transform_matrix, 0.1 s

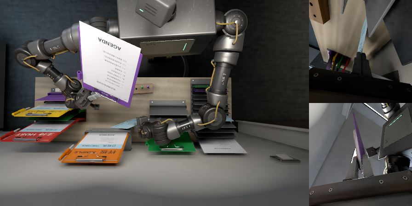R 305 -301 1243, -9 78 62, -72 38 -57, 12. L 468 -177 970, -8 -47 -88, 99 9 -14, 0. Base. Camera 390 -56 2106, -4 -1 -100, 6 100 -1
right matrix: 0.684 -0.725 -0.087 0.305 0.501 0.380 0.778 -0.301 -0.531 -0.575 0.623 1.243; gripper: 0.012
left matrix: -0.144 0.986 -0.084 0.468 0.878 0.088 -0.471 -0.177 -0.457 -0.142 -0.878 0.970; gripper: 0.000
base: 0.000 0.000 0.000

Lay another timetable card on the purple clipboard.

right matrix: 0.680 -0.729 -0.082 0.306 0.505 0.384 0.774 -0.302 -0.532 -0.567 0.628 1.243; gripper: 0.000
left matrix: -0.142 0.987 -0.072 0.469 0.883 0.094 -0.460 -0.176 -0.447 -0.129 -0.885 0.962
